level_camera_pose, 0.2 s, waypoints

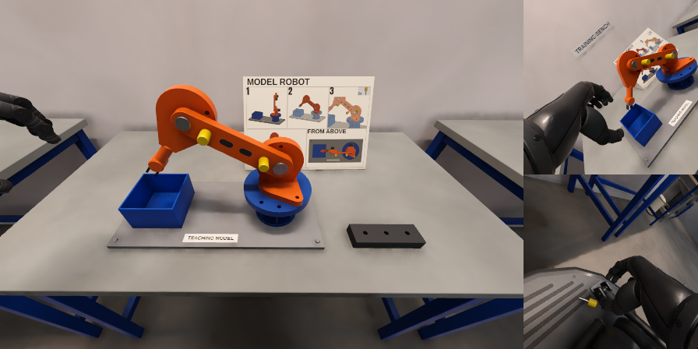R 124 859 -80, 0 100 -1, 90 1 44, 39, tips 16 20 125, 24 74 125, 7 75 125, -10 40 66, -21 39 59. L -304 144 196, 18 90 39, -39 43 -82, 60, tips 15 -9 124, 21 -84 125, 5 -84 125, -12 -85 121, -27 -87 109. Base. Head 0 29. Camera 1230, 0 66 75, 100 0 0
R531715230500600499590501544039t500500500i500500500m500500500r500500500l500500500 L424536299518590539461543418060t500500500i500500500m500500500r500500500l500500500 B500500500 E500500

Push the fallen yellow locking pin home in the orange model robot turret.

R531717229500600499590501544032t499504500i500496500m500496500 Ll500501500 E500502
